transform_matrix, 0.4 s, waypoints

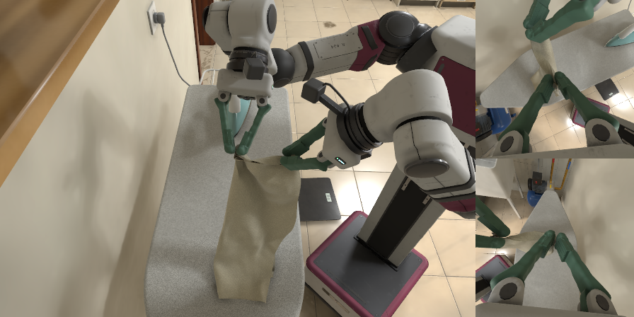R 600 -196 1239, 57 42 -70, 58 -81 -1, 2. L 541 -126 1226, 25 -60 -76, -84 -53 14, 2. Camera 858 88 1642, -45 -49 -75, -74 68 0
right matrix: 0.574 0.583 0.575 0.600 0.403 -0.813 0.421 -0.196 0.713 -0.010 -0.701 1.239; gripper: 0.002
left matrix: 0.489 -0.836 0.249 0.541 -0.599 -0.529 -0.601 -0.126 0.634 0.145 -0.759 1.226; gripper: 0.002

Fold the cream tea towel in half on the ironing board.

right matrix: 0.587 0.589 0.556 0.574 0.415 -0.808 0.418 -0.222 0.695 -0.015 -0.719 1.240; gripper: 0.000
left matrix: 0.514 -0.831 0.214 0.514 -0.586 -0.522 -0.620 -0.153 0.627 0.193 -0.755 1.227; gripper: 0.000
